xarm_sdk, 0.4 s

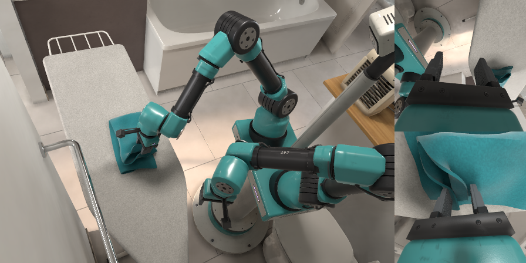R 620 -95 925, 14 3 -99, 23 -97 0, 40. L 443 198 1055, 0 0 -100, 96 -29 0, 66. Camera 737 456 1939, -28 -48 -83, -96 22 19
right.set_servo_cartesian([619.5, -94.9, 925.2, -180.0, -8.4, 13.3])
right.set_gripper_position(362)
left.set_servo_cartesian([443.5, 198.2, 1055.0, -179.9, -0.2, 73.0])
left.set_gripper_position(599)

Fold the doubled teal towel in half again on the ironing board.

right.set_servo_cartesian([618.1, -92.6, 924.6, -179.9, -8.3, 13.3])
left.set_servo_cartesian([443.4, 198.3, 1055.0, -179.9, -0.1, 73.0])
